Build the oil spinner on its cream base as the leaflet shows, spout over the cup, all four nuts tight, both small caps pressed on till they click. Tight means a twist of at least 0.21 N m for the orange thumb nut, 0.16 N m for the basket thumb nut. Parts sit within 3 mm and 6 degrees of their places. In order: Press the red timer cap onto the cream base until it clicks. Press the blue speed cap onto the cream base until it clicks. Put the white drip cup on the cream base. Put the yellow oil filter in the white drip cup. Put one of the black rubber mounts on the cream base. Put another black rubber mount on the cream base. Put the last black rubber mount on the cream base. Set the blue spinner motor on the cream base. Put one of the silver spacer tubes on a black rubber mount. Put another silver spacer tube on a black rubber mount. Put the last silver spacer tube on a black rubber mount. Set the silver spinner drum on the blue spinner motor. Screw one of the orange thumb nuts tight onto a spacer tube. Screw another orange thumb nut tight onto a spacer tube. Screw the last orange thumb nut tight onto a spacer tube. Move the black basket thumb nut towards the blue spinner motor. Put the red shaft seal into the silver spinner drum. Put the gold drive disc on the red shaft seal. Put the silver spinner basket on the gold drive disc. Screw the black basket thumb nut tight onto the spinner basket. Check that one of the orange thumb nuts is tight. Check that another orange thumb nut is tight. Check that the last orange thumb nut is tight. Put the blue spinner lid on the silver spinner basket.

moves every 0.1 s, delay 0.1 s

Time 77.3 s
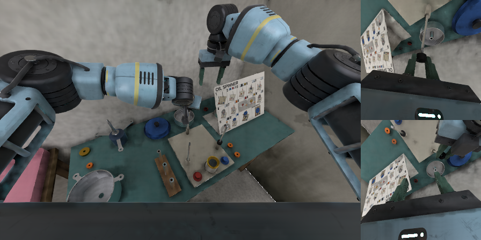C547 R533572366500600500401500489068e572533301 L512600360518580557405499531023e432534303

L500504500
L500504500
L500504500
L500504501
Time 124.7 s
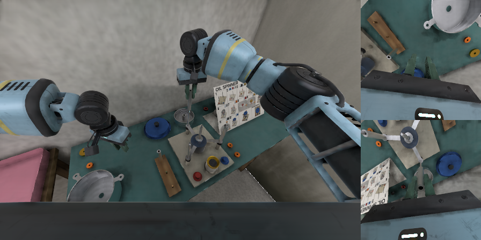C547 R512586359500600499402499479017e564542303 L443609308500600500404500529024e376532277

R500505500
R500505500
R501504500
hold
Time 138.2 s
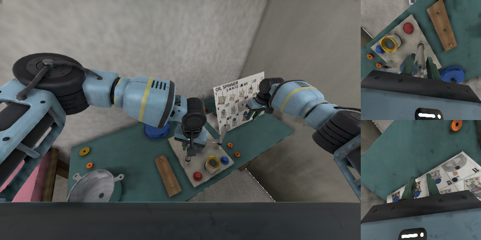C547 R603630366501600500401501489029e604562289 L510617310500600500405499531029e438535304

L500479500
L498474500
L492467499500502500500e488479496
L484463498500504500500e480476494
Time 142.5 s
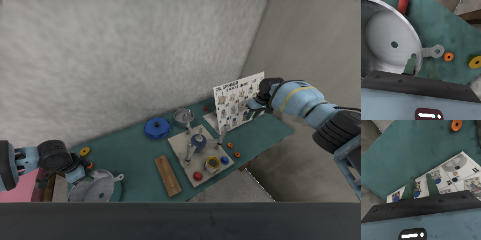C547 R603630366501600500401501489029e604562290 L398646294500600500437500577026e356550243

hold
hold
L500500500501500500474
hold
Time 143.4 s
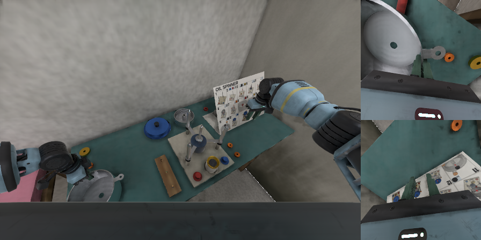C547 R603630366501600500401501489029e604562290 L398647294500600500437500577003e356550243

hold
R494500491500497501518 L500493500500500500500
R488500481500493501500 L500483500500499500500
R485501470500489501500e531497478 L504466500499493499500
R481502463500487501500e532496476 L506452500499487499500
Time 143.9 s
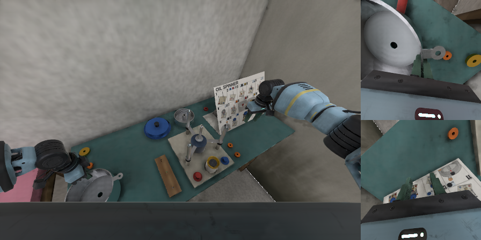C547 R600630360500600501402500482047e610562286 L398642294499600501435499576003e355550241

R478504459500486500500 L512448502499484499500
R476508458499485500500 L517450504499483499500
R477509460499484501500 L524452507499483499500
R478513461499485501500 L530454508499484499500
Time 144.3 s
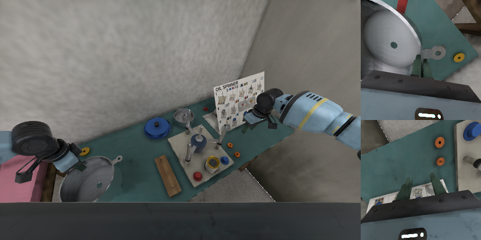C547 R590632343500600501408500461047e622561275 L404620295499600501418499558003e354547237

R479518462500485500500 L536457509499484500500
R481522464500485500500 L540461510499483499500
R485525473499486500500 L543467512499483499500
R490526483499489500500e499507499 L544472512500484499500e520481542
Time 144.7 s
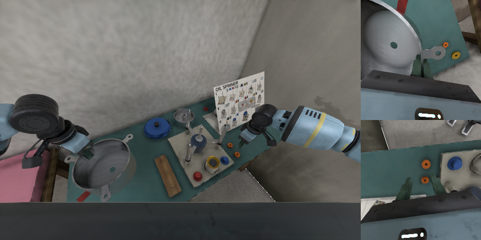C547 R581640327500600501419500441047e627564268 L420603299499600500406499535003e358542250

R495522492500493501500 L546475513500484499500e525480543
R499515497500496501500 L548476514500484498500e529481542
L550478514500484498500e533482541
R500503500 L551482513499484498500e536484539
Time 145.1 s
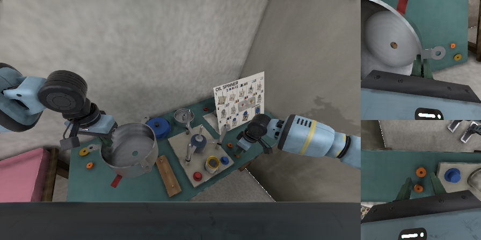C547 R579648324499600500426500433047e626567268 L440593305498600500401498510003e369533270

L551484513500484498500e537485535
L551486514500483498500e540487532
R501499500 L551488514500483498500e543488529
L552490514501484498500e546489526
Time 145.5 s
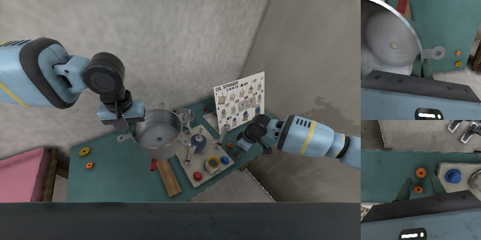C547 R579648324499600500426500433047e626567268 L462586310498600499401498484003e387526286

L553493514501484498500e546493523
L553495514501484498500e546494519
L552497514501484498500e548496516
L551499515501484498500e548499513
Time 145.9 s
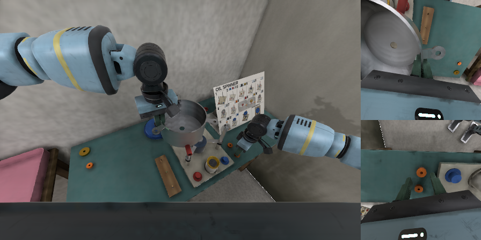C547 R579648324499600500426500433047e626567268 L486584316498600499409498459003e409522297

L548502514501485498500e545502510
L542504511501487498500e539504507
L528508507501491498500e525506504
L514510505501495498500e512505502
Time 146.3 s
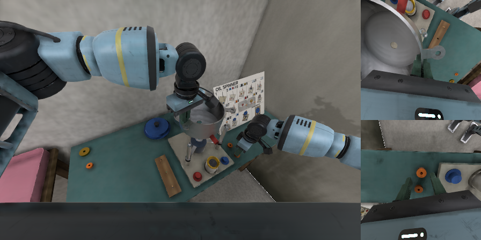C547 R579649324499600500426499433047e626567268 L505586320498600499420498440003e431523301

L505508503
R499501499 L501505501
hold
hold
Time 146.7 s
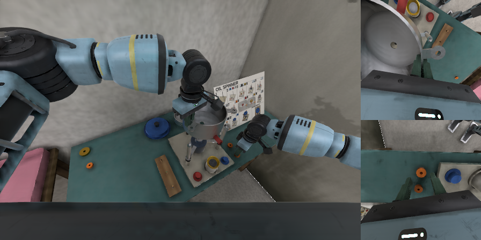C547 R579649324499600500426499433047e626567268 L508589321499600499422498438003e435525302

L500499500502500498500
hold
hold
hold
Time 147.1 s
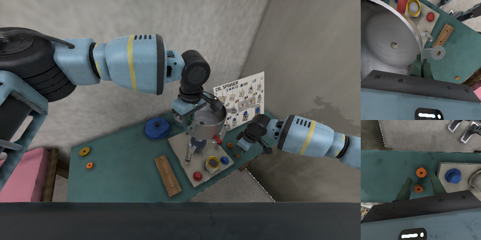C547 R579648324499600500426500433047e626567268 L508590321500600499422499438003e434525302

L501501500
L502504499502500498500
L502510499
L501514500
L500521499
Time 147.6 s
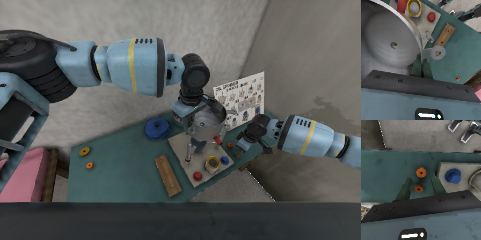C547 R579649324499600500426500433047e626567268 L508592321500600501422501438003e434526302

L500526499
L500526499
L500522500
L500516501e501506501
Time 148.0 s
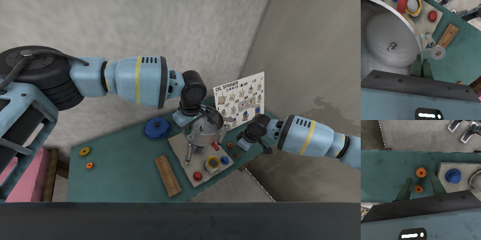C547 R579649324499600500426499433047e626567268 L508604321500600500422500438003e435532303

L500511500
L501504500
L500501500
L500499500
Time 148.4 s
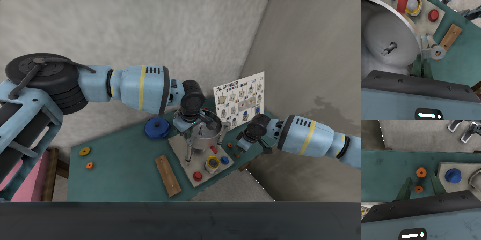C547 R579649324499600500426500433047e626567268 L508610321500600500422500438003e435535304

hold
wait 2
L500499501
L500500501
L500502500
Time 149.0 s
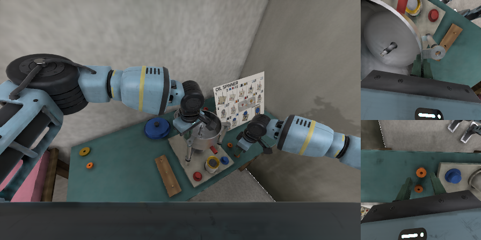C547 R579649324499600500426499433047e626567268 L508610321500600500422500438003e435535304

L500503500
L500503500
L501502500
L501502500
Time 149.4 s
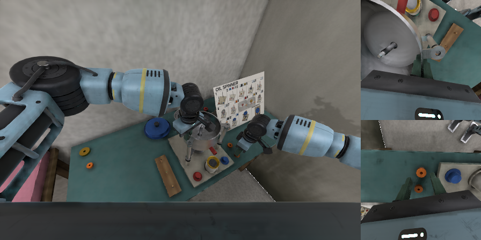C547 R579649324499600500426499433047e626567268 L508612321500600500422500438003e435536304

L501503500
L500503500
L500503500
L500503500
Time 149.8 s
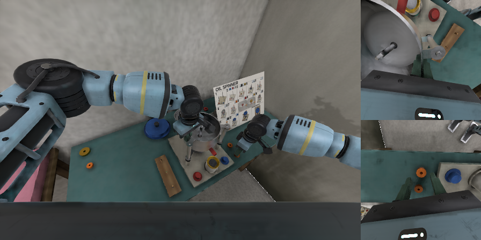C547 R579649324499600500426499433047e626567268 L508614321500600500422500438003e436538304

L501503500
L501503500
L500503501
L500503501
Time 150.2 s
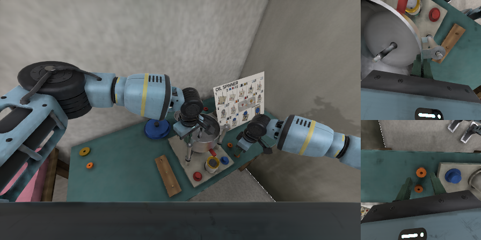C547 R579649324499600500426500433047e626567268 L508616321500600500422500438003e436539304

hold
hold
L500502501
L500503501500500500515
hold
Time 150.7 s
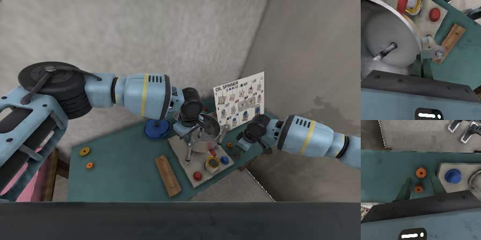C547 R579649324499600500426499433047e626567268 L508616321500600500422500438003e436539304

L500503500
hold
hold
hold
